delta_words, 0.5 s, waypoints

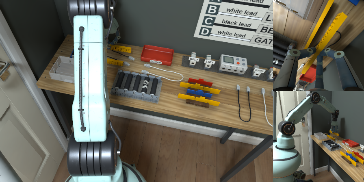R -108 719 824, 2 100 -2, 21 2 98, 6, tips 0 -15 144, 5 8 142, -5 7 142. Base. Camera 1612, 2 80 61, 100 -3 0

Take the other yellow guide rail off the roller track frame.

R left 29 down 53 away 26 tipleft 1 open 20t500528481i473480473m527480473 B500500500
